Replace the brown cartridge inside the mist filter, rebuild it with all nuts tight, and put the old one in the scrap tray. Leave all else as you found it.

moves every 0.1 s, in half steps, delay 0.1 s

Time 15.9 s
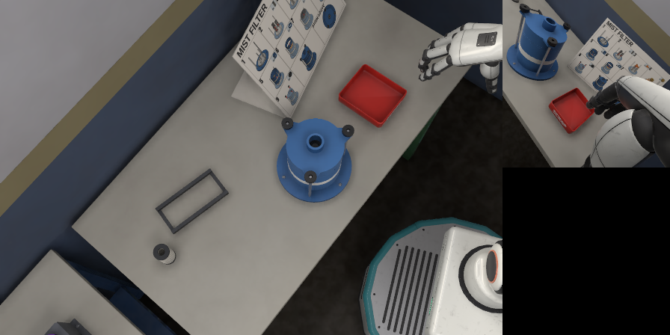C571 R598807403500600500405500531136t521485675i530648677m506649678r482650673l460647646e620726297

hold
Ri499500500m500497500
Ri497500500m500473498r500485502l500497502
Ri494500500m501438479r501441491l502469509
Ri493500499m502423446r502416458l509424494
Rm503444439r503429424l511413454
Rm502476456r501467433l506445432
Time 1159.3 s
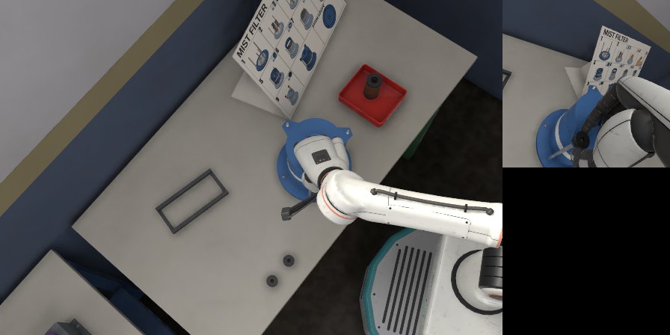C571 R505812347501600501473499596013t521542676i522589678m509562605r486557593l469555584e618743289

Rm500500495r500500496
Rm500500495r500500496l501501496
Rm500500495r500501496
Rm500500496r500501496l501501497
Rm500500496r500501496l500501497
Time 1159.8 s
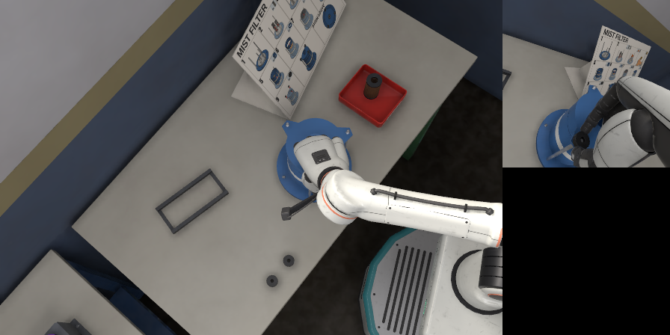C571 R505812347501600501473499596011t521543676i522588678m509562597r486558586l470557578e618743289

R500498500m500500496r500501496l500501497
Rm500500496r500501496l500501497
Rm500501496r500501497l500501497
hold
Ri502488497m500502498r499502498l500501498
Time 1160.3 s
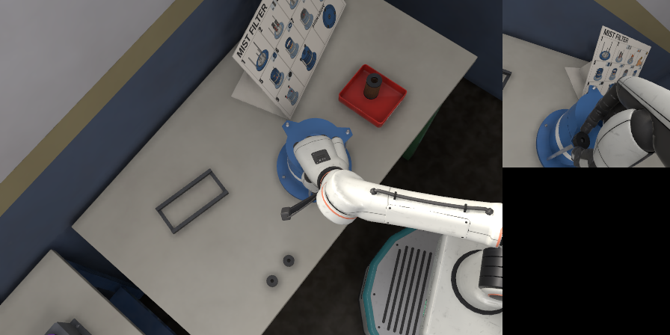C571 R505812347501600501473499596012t521542676i522588678m510562590r486559581l470559573e618743289

hold
hold
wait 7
R502498501500492500500
R502498501500476500500
R502498501500462500500
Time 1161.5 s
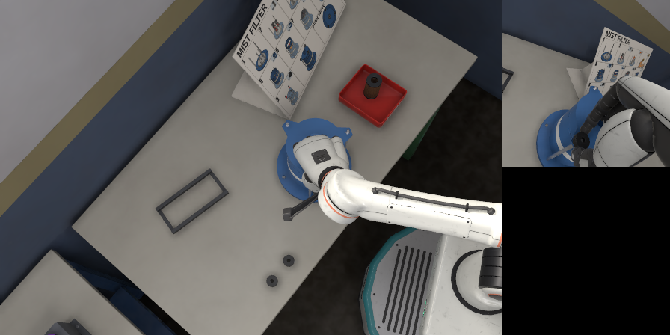C571 R505812347501600501465499594012t522542676i522588678m510564589r486560580l469560572e620743288

R502498499499458502500
R502498499499460502500
R502498499499462502500
R502498501499464502500
R502498501499468502500
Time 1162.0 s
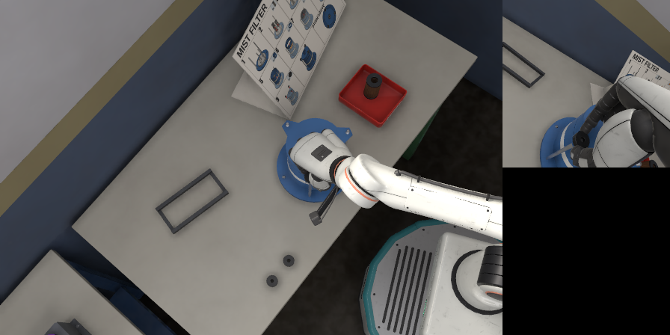C571 R505812347501600501433500574012t523543676i522588678m510564589r486560580l469560572e626744286

R502498501499472502500t498510497r500501499
R502498501498472501500
R502498501498472499500
R502498501500472500500
R502498499499472502500
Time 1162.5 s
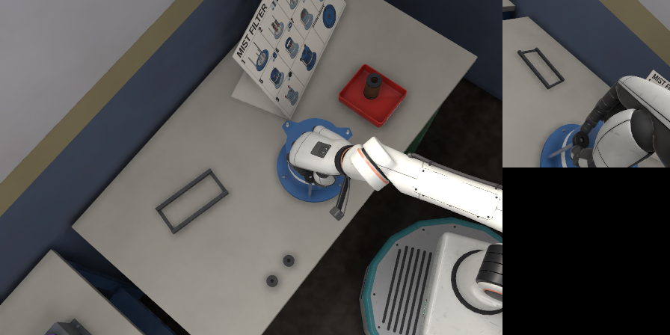C571 R505812347501600502415500553012t523543676i522588678m510564589r486561579l469560572e627744284

R502498501499472502500
R502498501498466499500
R502498501498460499500t497510497i502488496
R502498501498458499500
R502498501498458501500
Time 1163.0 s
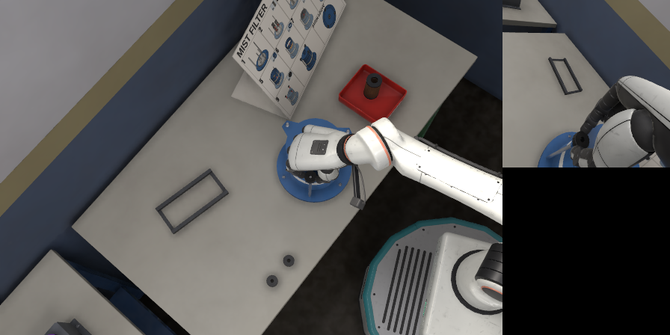C571 R505812347501600502402500522012t523543676i522588678m510564589r486561579l469560572e623743285

R502498501498458501500
R502498501498458499500
R502498501498458499500
R502498501498458499500
R502498501498458499500
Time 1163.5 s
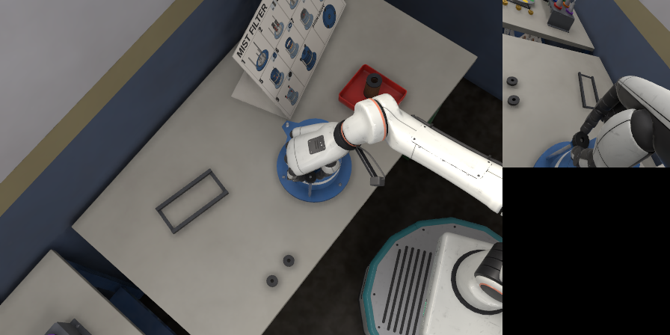C571 R505812347500600502402500482012t522543676i522588678m510564589r486561579l469560572e616743291

R502498501498456499500
R502500501499458498500
R500500500499460498500
R500498500497462497500
R502498501497462497500
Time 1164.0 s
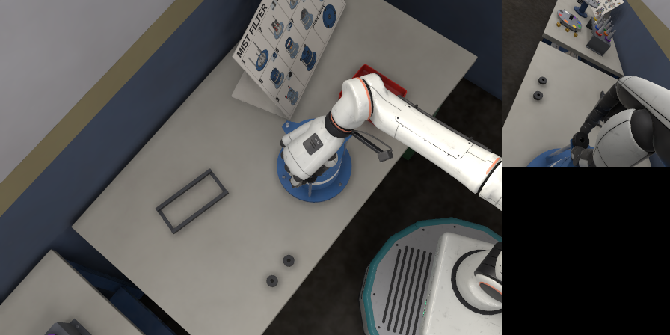C571 R505812347499600502416500446012t522543676i522587677m510564589r486561579l469560572e607745299

R502500501499464498500
R502500499499464498500
R502500499499470498500t497511498i502488497
R502500501499484498500
hold
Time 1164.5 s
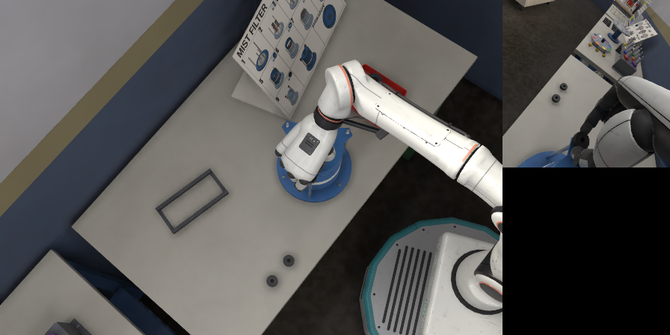C571 R506812347499600502434501425012t521543676i522588678m510564589r486561579l469560572e600747306

hold
hold
R502498501500500500500
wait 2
R500496500
hold
R502498501
